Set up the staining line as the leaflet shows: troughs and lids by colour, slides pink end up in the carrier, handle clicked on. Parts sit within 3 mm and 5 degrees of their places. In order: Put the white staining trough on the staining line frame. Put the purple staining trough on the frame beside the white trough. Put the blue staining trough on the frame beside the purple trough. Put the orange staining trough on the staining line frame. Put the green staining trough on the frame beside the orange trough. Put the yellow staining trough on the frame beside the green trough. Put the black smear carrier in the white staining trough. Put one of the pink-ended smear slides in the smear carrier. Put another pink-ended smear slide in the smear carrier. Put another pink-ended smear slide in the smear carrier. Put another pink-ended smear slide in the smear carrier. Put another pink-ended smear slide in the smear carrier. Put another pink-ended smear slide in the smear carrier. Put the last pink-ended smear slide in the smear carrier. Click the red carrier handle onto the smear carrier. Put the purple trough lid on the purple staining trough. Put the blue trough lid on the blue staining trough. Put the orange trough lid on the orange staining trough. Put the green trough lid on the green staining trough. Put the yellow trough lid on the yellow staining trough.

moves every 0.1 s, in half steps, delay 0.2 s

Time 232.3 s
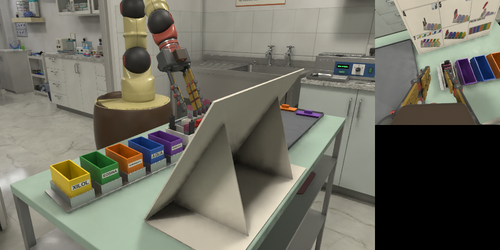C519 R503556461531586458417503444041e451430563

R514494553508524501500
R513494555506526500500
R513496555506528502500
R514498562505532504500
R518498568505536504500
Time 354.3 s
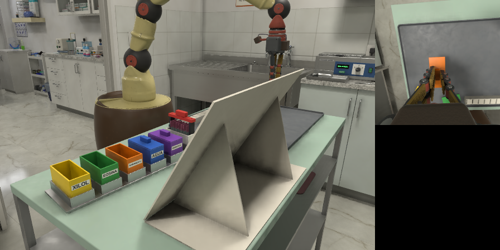C519 R586552531504600501438503422013e492441564

R420478425500502500500
R418482424500502500500
R419484423500504500500
R419488423
R418490424
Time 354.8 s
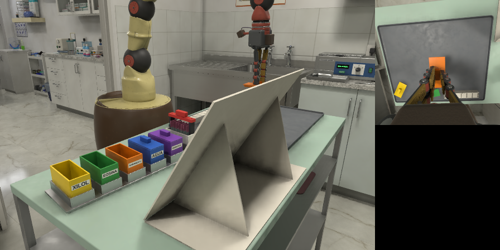C519 R565546511505600502436505423013e479436560

R418492424500502500500
R418496424
R419496423
R418498424497502501500
R418498424
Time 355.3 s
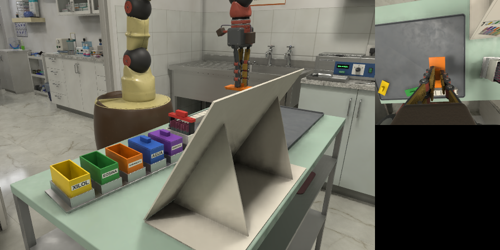C519 R543545490506600503435506424013e470435556

R418498424500502500500
R418498424500502500500
R418498424500502500500
R420496425498502499500
R420496425
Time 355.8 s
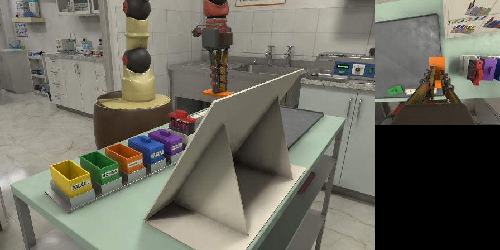C519 R521545469507600503434507425013e464435548

R419498427497502501500
R419498427499504502500
R420498425500504500500
R420498425
R420498425
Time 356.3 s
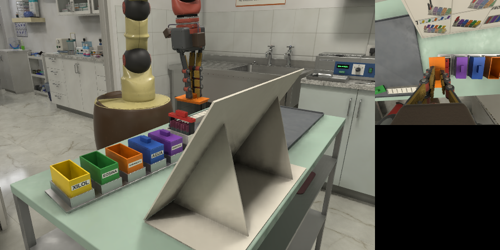C519 R500545448508600503432508427013e459438538

R420498425498502499500
R419502427
R419508427498502499500
R421518428
R423526429498502499500
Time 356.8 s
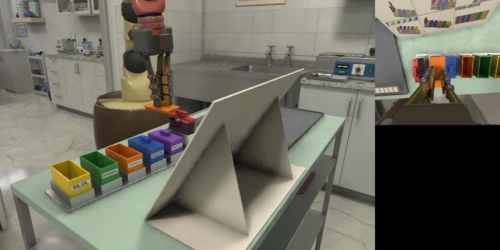C519 R478547428509600503431509428013e453445523

R429536435
R438544445
R458550464
R478548480
R490536494
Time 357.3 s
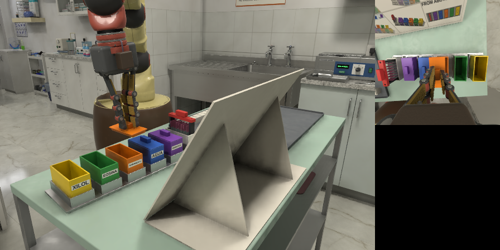C519 R461558411510599504431510429013e447455509

R497522501
R499508504
R499500504500502500500
hold
hold
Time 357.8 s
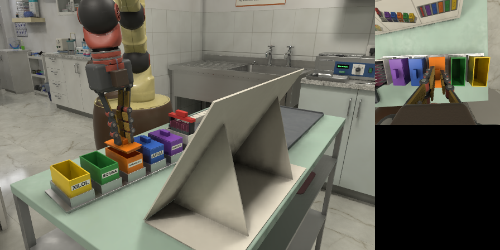C519 R460564410510600503430509429013e447457507

hold
hold
R500498504
R502498507
R502496507
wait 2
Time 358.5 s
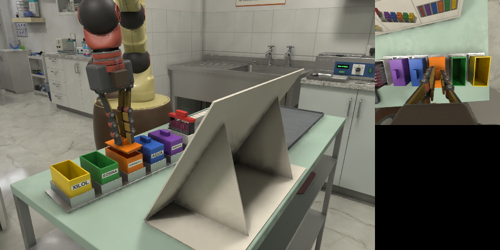C519 R460564411510600503430509429013e447457507

hold
R496500505
R494504510498498499500
R496504509
R498504506
R499506504
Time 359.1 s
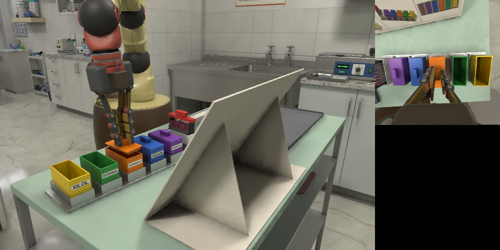C519 R460565411510599502431508428013e447457508

R499506502
R497502501
R497500503
R494498504
R496496505499500502500
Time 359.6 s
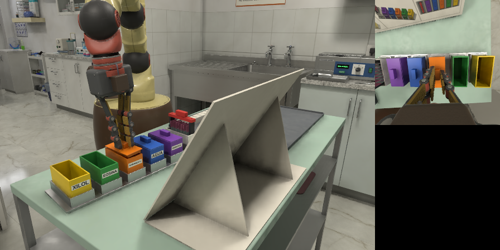C519 R459567411510599502431508429013e447457507

R499500504497500507500
R503504503495500513500
R505506504496500511500
R503506503497500507500
R499504502
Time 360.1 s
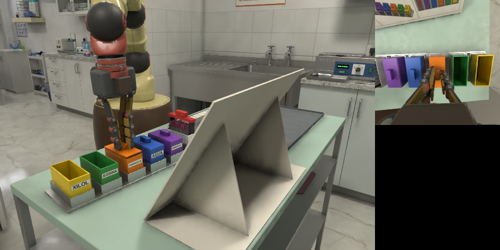C519 R460569412503600500430502429013e449457508

R499502502
hold
hold
R499502502498500499514
R499502502498500499511
hold
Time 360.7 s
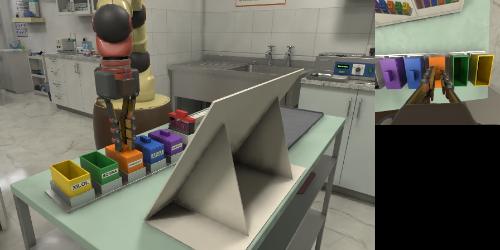C519 R460569412501600500430500429013e450457508

hold
R499498504
hold
hold
hold
